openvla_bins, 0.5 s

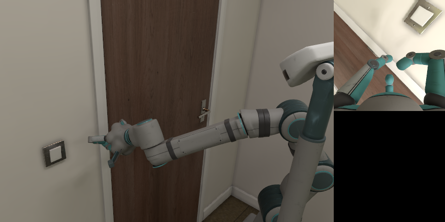R -239 124 1132, -64 19 74, -41 -91 -11, 20, tips 0 0 179, 25 15 132, -25 15 132. Camera 1775, 3 -91 -42

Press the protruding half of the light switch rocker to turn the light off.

58 160 74 113 122 150 27 128 128 128 128 128 128 128 128 128
